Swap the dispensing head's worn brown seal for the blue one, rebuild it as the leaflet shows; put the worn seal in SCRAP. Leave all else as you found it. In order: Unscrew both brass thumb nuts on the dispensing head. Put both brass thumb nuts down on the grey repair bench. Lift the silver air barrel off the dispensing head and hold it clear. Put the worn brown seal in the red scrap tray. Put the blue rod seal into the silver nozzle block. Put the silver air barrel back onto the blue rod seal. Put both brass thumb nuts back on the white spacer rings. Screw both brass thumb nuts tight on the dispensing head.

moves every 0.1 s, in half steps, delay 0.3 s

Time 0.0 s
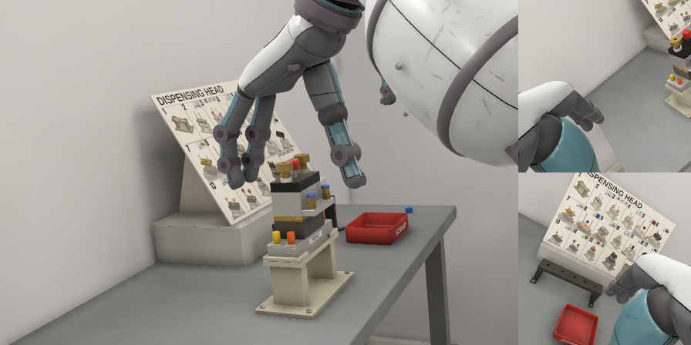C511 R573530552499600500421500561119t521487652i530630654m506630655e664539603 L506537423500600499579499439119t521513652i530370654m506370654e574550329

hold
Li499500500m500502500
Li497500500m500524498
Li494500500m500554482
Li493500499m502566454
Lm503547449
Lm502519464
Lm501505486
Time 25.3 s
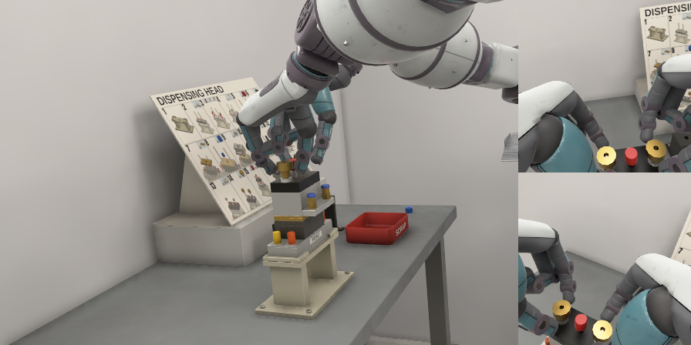C511 R512546514487591461406501534017t522531653i523584655m509554582e639531585 L505548496514592537594500466015t521467653i523417654m509446580e561487358

R503500493503560499500t500504500i500498500m499501503 L493502506501560498500t501498501i500501501m500500507
R505500493503564499500t500506500i501495500 L497500507503564499500t501494501i501505501
R505498493503568499500i501491500m500501502e448468435 L497500507503570499500t500490500i501509500
R503500493503562497500t500500499i500496500e453470437 L498500506501562498500t500495500i501506500
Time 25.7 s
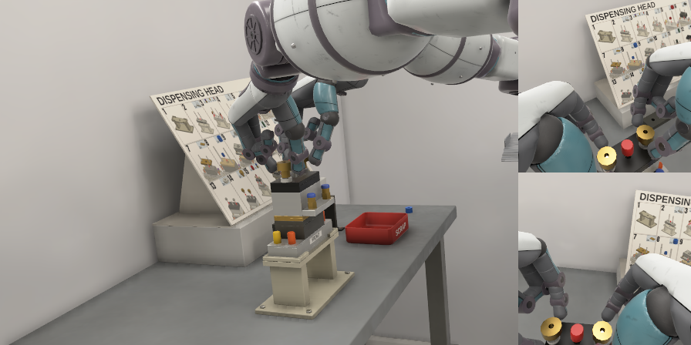C511 R513545514471591470428500570018t521531653i522586655m509553590e636526582 L504548496528592528572500430018t521469653i523415654m509446588e557496359

R500500496503536497500t500499499i500496500 L499500504501536498500t500498499i500504499m500500499
R498502499501504496500t501505499i500499499m500500499 L501500503501504498500t500495498i501508497m500500497
R500500504501468498500t501509499i501495499m500500496 L505500498501466498500t500492498i501510497m500501496
R500500504501442498500t501513498i501493498e543514555 L505498493498442499500t500490497i501510497m500500496
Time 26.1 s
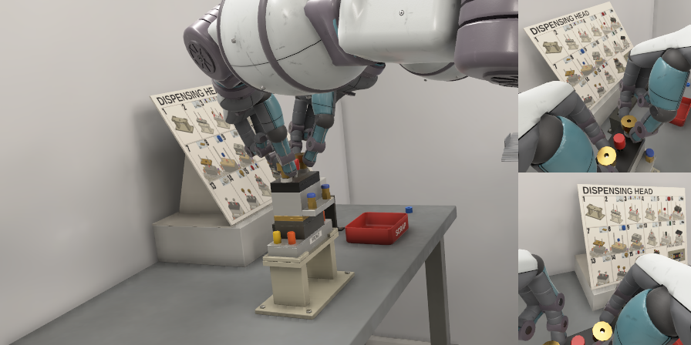C511 R513545513461591486467500594012t521534653i523579655m508554593e627521571 L504547497538592513533500406009t522462654i523420656m509446593e550501369

R500500506500434500500t501511498i501492498m500500496 L505498491500434500500t501490498m500500496e535478443
R497500507498434499500i501492498m500500496 L506500496500434500500t502492498m500500496e533474453
R495500507498436499500t499510498i501491498m500500496 L504500495502436501500m500500496
R495500507498438499500m500500496 L506498496501440503500m500500496
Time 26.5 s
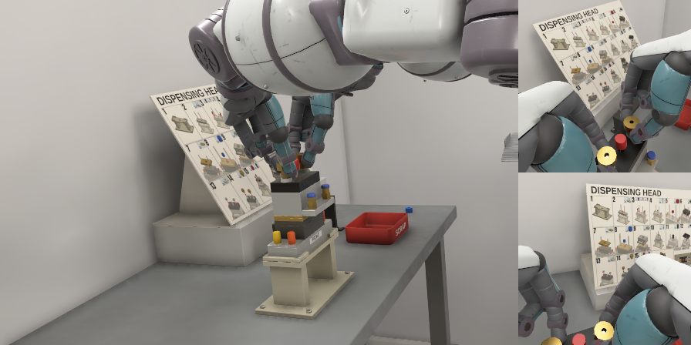C511 R513546513465592481452500588009t522536653i524577654m508555590e630522575 L504548497536591519548500412007t521461653i523421655m509446589e553500364

R495500507496440500500m500500496 L508498497499442502500
R495502507496440500500 L507500498498442499500m500500496
R494502504497440501500m500500496e507528509 L507500498498440499500e508466514
R494502504497434501500 L507500498499436502500
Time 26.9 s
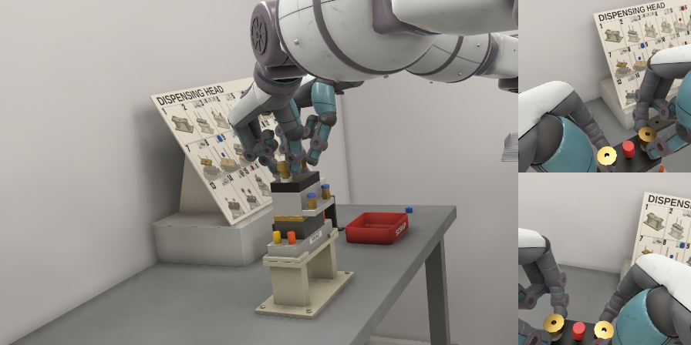C511 R513545513478592468418500557009t522537653i523577655m509555585e637526583 L505548496523591534582500443007t521461653i523422655m509446584e559493357

R493502502498430499500 L507500498499430502500m500499498
R493500502498426499500m500501498 L508498501499426502500
R493500502496428500500 L507498503497428501500
R494500500496452500500 L504498501497452501500
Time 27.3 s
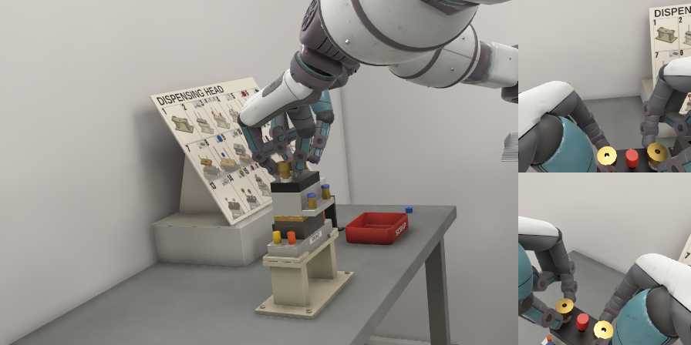C511 R512545514494592461401500516009t522537653i523577655m509555580e638532584 L505548496507591541599499483007t521461653i523422655m509446580e562485359

hold
R500500500500496500500t499509498i501493498
Rt499508498
Rt500506498i501495498 Lt502493498i501507498m500499500
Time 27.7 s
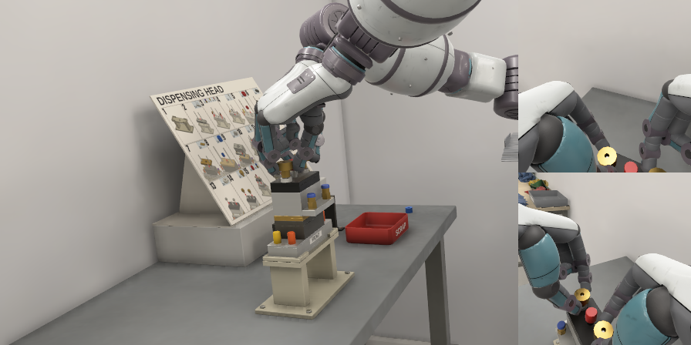C511 R512545514512591461404500471009t522537653i523577655m509556578e631537577 L506548496488591540596500529008t521462653i523422654m509445579e562474372

Rt500502499i500498499 Lt500497499i500503499m500499500
R499502502500504500500t500499500i500499500 L500500500500504500500t499500500i500499500m500501500
R501500503500530500500i500500501e522490526 L497500501500530500500t500501500m500501500
R506500502500558500500t500499500i500501500 L494500500500558500500i500499500e505542436
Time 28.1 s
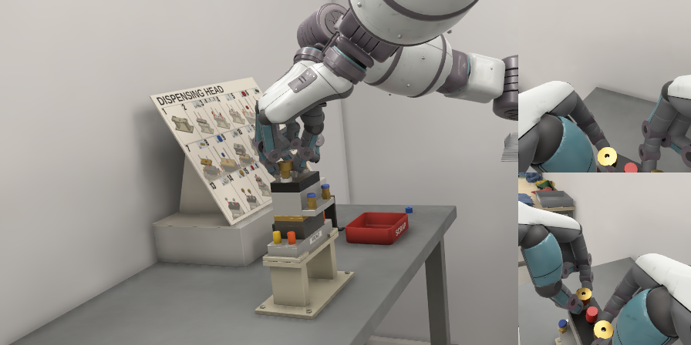C511 R512545514513591461405500469009t521537653i524578654m509556578e631537576 L506548496487591539595500530008t521462653i523422654m509444579e562473373

R509500499502572501500 L493500497500572500500
R508500497502568501500t500498500i499503500e528482528 L494500498500570500500t500502500i500498500
R505500498500562500500t500494500i499507500m500500502 L494500500503564499500t500505500i499495500m500500504
R504502500500560500500t500495500i499507500m500496505 L493500502503560499500i499495500m500500507
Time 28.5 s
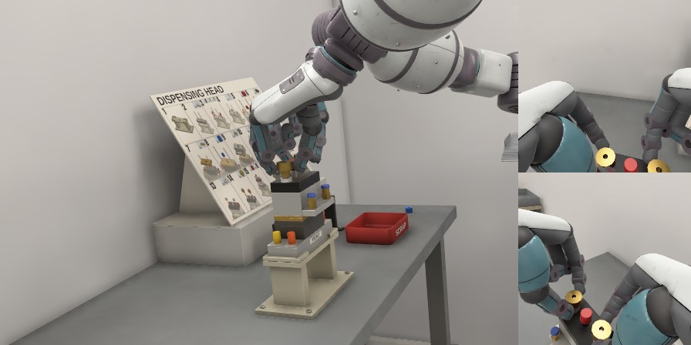C511 R512546514502591459400501497012t522535653i523579655m509556578e635535581 L505548497498592540600500503011t521464653i523420655m509445579e562477367

R504498500502560501500t500497500i500503500m500499510 L492500503502560501500m500500507
R506498496502558501500m500500510 L495500502502560501500i500499500m500500508e479554494
R505498493502558501500i500499500m500501508 L495500502503558499500m500500503
R504500495503558499500t500502500m500500505 L493502502501558498500m499500506
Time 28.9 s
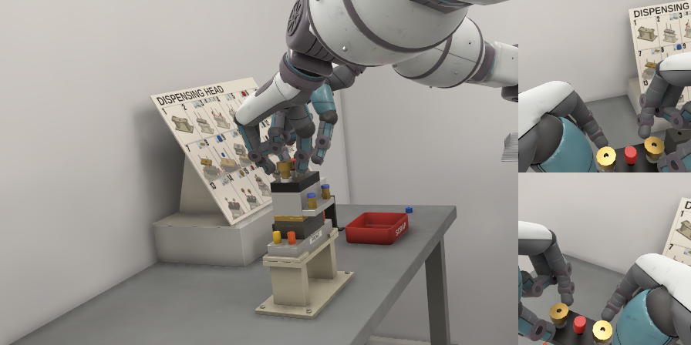C511 R512546514483591462409501542019t521530653i522586655m509553582e639531585 L505548496517592536591500459018t521468653i522414655m509445584e562487358

R502502494503560497500t500506500i500496500m500500503e459472455 L494502504501562498500t500496500i500504500
R503502493503566497500t500509500i501492500 L497502507501568498500t501493500i501507500
R503500493503570499500t500505500i501494500e446470433 L497500507503570499500t500491500i501510500m500500501
R502500494503556499500t500501500i500499500e457476443 L498500506503556499500t500498500i500503499
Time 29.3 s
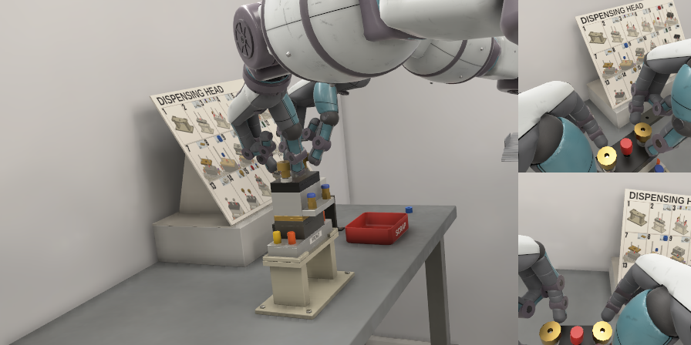C511 R513545514469591473435500576018t521531653i523585655m509554592e635526581 L504547496530592526566500425019t521469653i523414655m508446591e557496359

Rt501504499i500498499m500500499 L499502504501528498500t501496499i501506498m500500497
R499500502501492496500t502508498i501494498m500500496 L502500501501492498500t501493498i502509497m500501496
R499500504501458498500t502511497i501491497 L505498498500456500500
R500500506501438498500i501493498m500500496e546518558 L507498494500438500500t501491498i501508498m500500496
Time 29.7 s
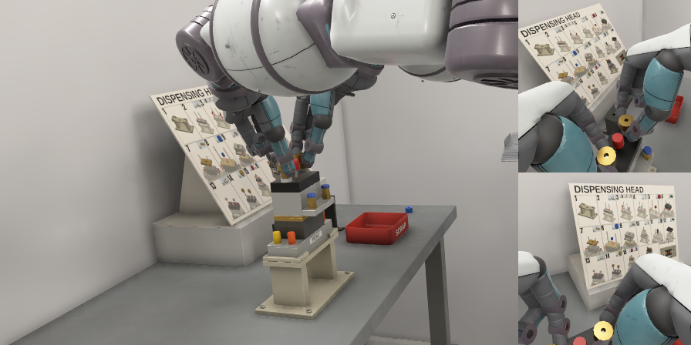C511 R513546513460591488471500596012t520535654i523580655m509554593e626521570 L504548497538592512528501404009t521462653i523420655m508446593e550501369

R499498508498432499500t501511497i501492498m500500496 L507498494500434500500m500500496e534478444
R497500507498434499500m500500496 L506498496500436500500m500500496e532474456
R495500507497438501500m500500496 L506498496502438501500t502493498i501509498m500500496
R495498507497440501500m500500496 L506498496502440501500
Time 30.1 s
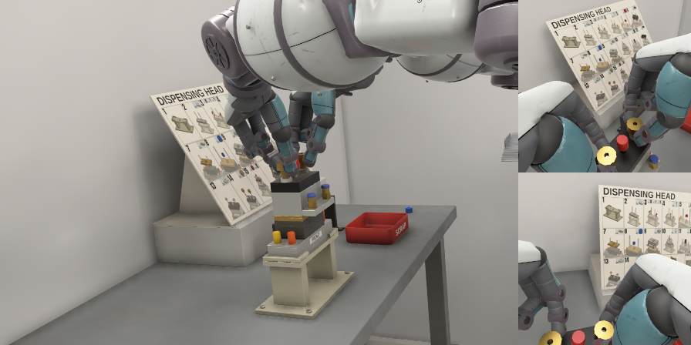C511 R513546513467592478443500582009t522537653i524577654m509554588e630523575 L504548497534591523556500417007t521461653i524421654m508446588e554499364

R495500507497440501500e521528523 L507500498500440500500m500500496
R493500506498440499500t500510498m500500496e514524514 L507500498497440501500
R494500504496438499500e503528503 L507500498497440501500m500499497e506464517
R492500503496432500500 L506500500500434500500e498472529
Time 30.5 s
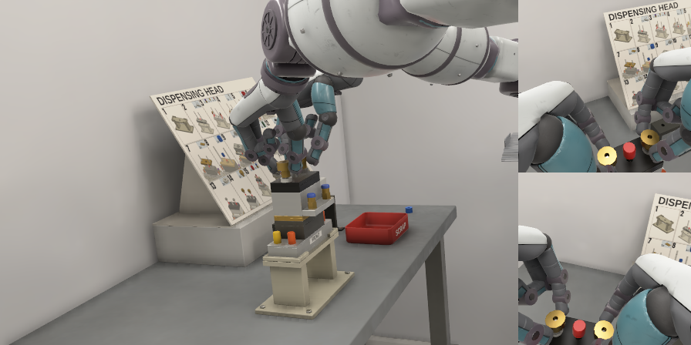C511 R513546514480592466414500550008t522537653i524577654m509554583e637528583 L505548496521591536587500450007t521461652i524421655m508446583e560493357

R490500503497428501500m500501498 L506500500500428500500
R493500502498426499500 L508500501499426502500t503492498m500499499
R493500502498434499500t500507498i501495499m500501500 L507500503497434501500t501495499i500505499
R496500500497462501500t500501500i500499500m500499501 L503500503497462501500t500499500i500501500m500501500
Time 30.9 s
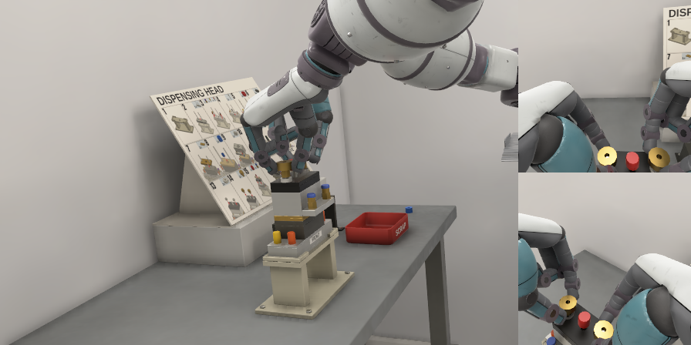C511 R512545514498592460400500506009t522537653i524577654m509555580e637533584 L505548496503591542600499494007t521461652i524422654m508445580e561485360

R499500502497496501500t500499500i500501500 L499500502497496501500t499500500i500499500m500501501
R504500501500536500500 L496500499497536501500t500501500
R506500502500564500500t500499500i500501500e542478546 L493500497498564499500t501501500i500499500
R507500498500572500500e538478540 L493500497500572500500t501501500i500499500e504552433
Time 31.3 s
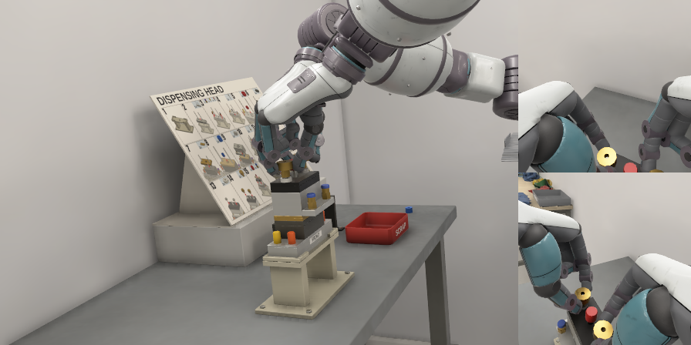C511 R512546514512591461404500471010t522536654i524578654m509555579e631537577 L505547496488591540596500529009t520462653i523421655m508445579e561474372

R508498497499566502500t499496500i499503500 L494498500502568501500t500503500i500496500e502548449
R505500498500560500500t499495500i499505500m500500505 L493498502502562501500t500504500i500496500
R504502500502560501500i499505500m500500507 L493500502503560499500t500503500
R505500498502560501500m500500508 L492498503503560499500t500502500m500500505
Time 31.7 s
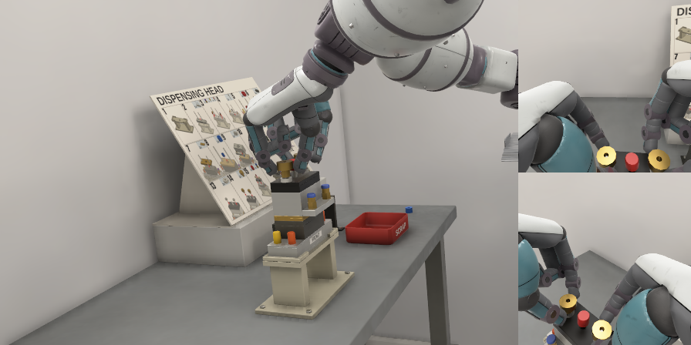C511 R512545514495591460401501514012t522535654i523580654m509554580e637534584 L505548496505592539599500487011t521464653i523419655m508445580e562482362

R506500496502558501500m500500506 L493500502502558501500t500502500i499499500m500500507e478556496
R504498495501558498500m500500506 L493500502502558501500m500500508
R502500494501558498500t500504499 L493502502501558498500t501499500i500501500m500500509
R503500493503562499500t500507499i500496500 L493500506501564498500t501495500i501505500
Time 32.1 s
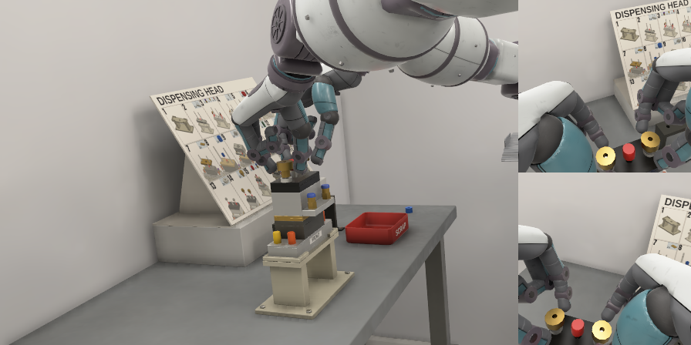C511 R513545514477591465416500554019t521530654i523585655m509554588e638529585 L505547497521592533584500446017t521467653i523415655m508446583e560490357

R503502493503568497500t500506500i501493501e452466441 L497500507503568499500t501491500i501509500
R503500493503568497500i500496500 L497500507503570499500t500497500i500505500
R500500494503548497500t501498500i501495500 L499500504501548498500t500497501i499500500
R499502497503518499500t501503499i500497499 L500502504501518498500t500500499i500504499m500500499
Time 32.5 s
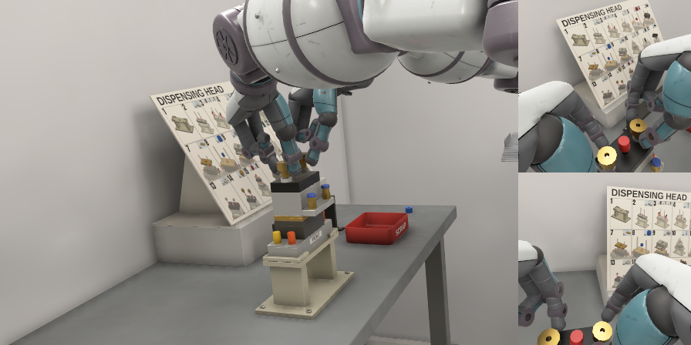C511 R513545514465591478447500585014t521534653i523583655m509554592e632525578 L504547497534592521553500415013t521465653i523418655m509446593e554499362

R499500504501480498500t501507498i501493498m500500497 L503500499501480498500t500495499i501508498m500500497
R500498504501448498500t501512497i501491497m500499496 L504498495501448498500t501492497i502511497m500501496
R500498506501436498500i501491498m500500496e546520558 L507498494500434500500m500500496
R500498506498434499500m500500496 L507498494500434500500t501491498i501510498m500500496
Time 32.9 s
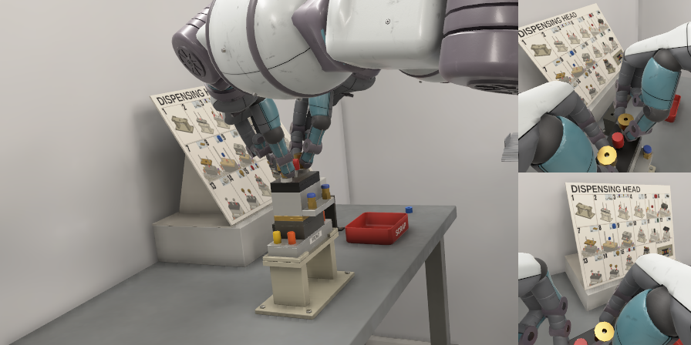C511 R513546513461591488470500595011t521535653i523578655m509554592e625521569 L504548497538591513530501405009t522463653i523421655m509446592e549502370

R498498506498436499500t500510498m500500496e544524549 L507496494500436500500m500500496
R497500507497438501500m500500496 L506496496500438500500t502492498i501511497m500500496e530460473
R498498506497438501500m500500496 L508498497499440502500m500500496
R496500505496440499500 L508500497499442502500
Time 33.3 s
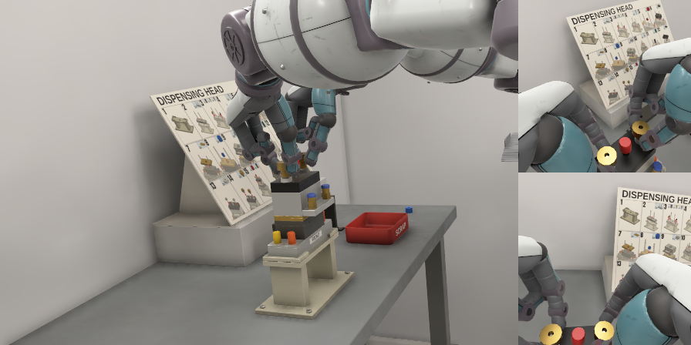C511 R513546513471592473432500573009t522536653i524577655m509554587e633525579 L504548497530591528569500427007t521461652i523422655m509446587e556498360

R496500505496440499500m500500496 L507498498499442502500m500500496e514460509
R494500504496436500500 L509498499500438500500e504470519
R494500504497432501500 L509498499500432500500e501458537
R493500502497428501500m500502498 L508498501499428502500m500499498e500442558
